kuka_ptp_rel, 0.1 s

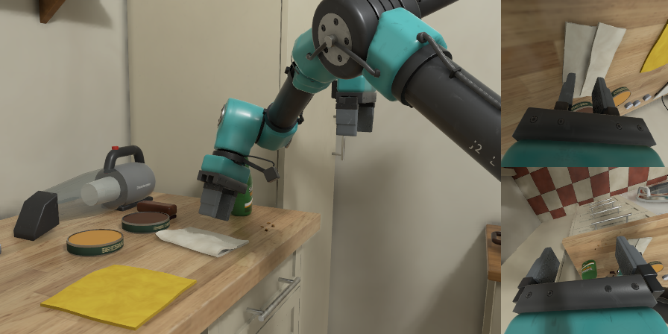R joints -22 10 116 -21 64 33, 472 -202 223, 0 0 -100, 0 100 0, 94. L joints -31 57 77 -39 72 44, 692 -29 57, 6 38 -92, 13 91 38, 30. Camera 181 723 301, 49 -86 -17, -87 -50 1

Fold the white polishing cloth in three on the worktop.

L: PTP_REL {A1 0.77, A2 -0.87, A3 -0.36, A4 4.34, A5 -2.52, A6 -2.97}
